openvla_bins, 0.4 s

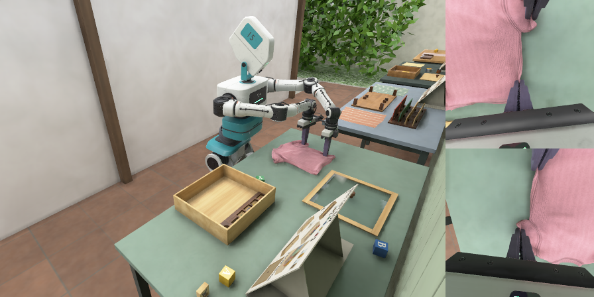R 525 -38 1669, 3 87 49, -80 31 -51, 3. L 614 31 1544, 3 88 48, 66 -38 65, 3. Base. Camera 801, -3 -88 -48

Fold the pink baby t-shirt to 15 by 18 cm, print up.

120 113 112 134 127 120 0 124 121 119 132 129 125 5 128 128 128
